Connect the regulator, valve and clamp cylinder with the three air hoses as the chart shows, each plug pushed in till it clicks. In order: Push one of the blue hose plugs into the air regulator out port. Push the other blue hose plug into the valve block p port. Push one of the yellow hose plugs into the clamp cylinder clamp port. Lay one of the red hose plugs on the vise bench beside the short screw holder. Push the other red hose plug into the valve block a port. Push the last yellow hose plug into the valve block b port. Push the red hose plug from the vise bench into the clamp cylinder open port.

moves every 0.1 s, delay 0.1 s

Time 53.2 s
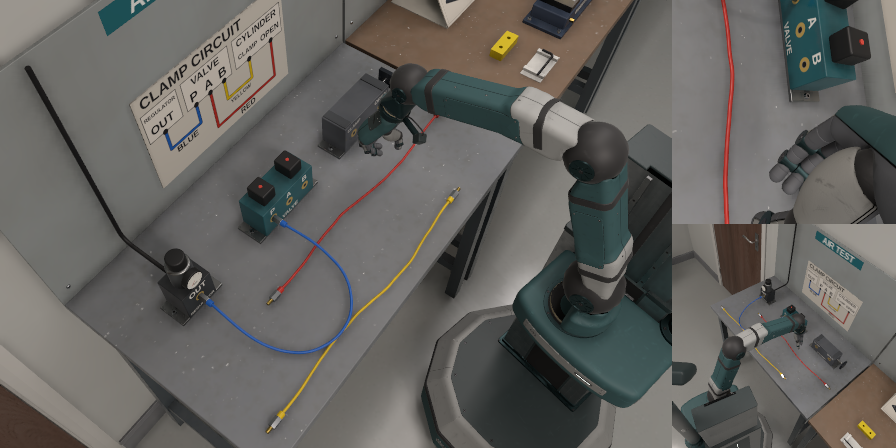C558 R531780476536590526407538497027t515525624i521568625m504568625e611705417

B471498556
B477499544
B484499531
R500500500 B492500515
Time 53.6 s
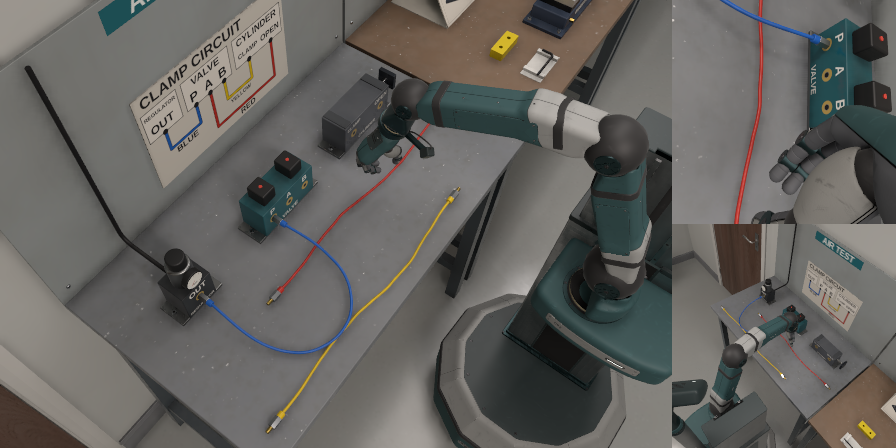C558 R530780467532590531409538483027t515525624i521568625m504568625e617705420

R500500501
hold
hold
hold
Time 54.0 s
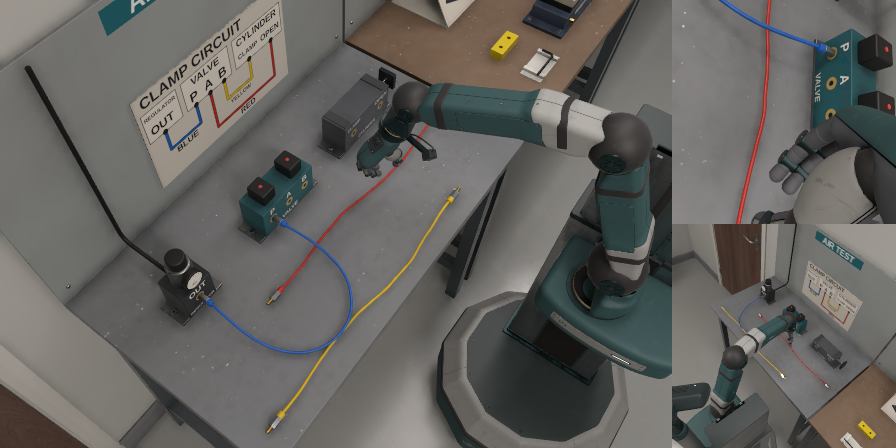C558 R530780466531590531409538482027t515525624i521568625m504568625e617705421

hold
R511500501500503501500
R522500502500507503500
R532499503499512505500
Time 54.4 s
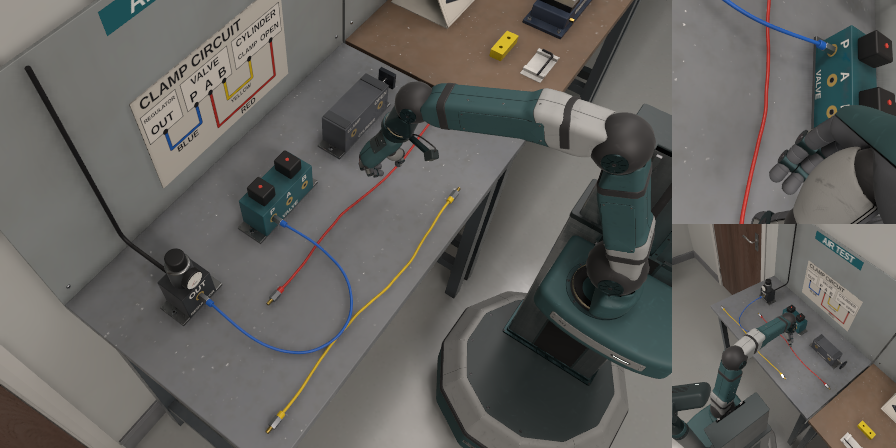C558 R533780466531590530408537485027t515525624i521568625m504568625e619704420

R534499504499515506500
R534499504499516507500
R533499504499516507500
R531500504499516507500
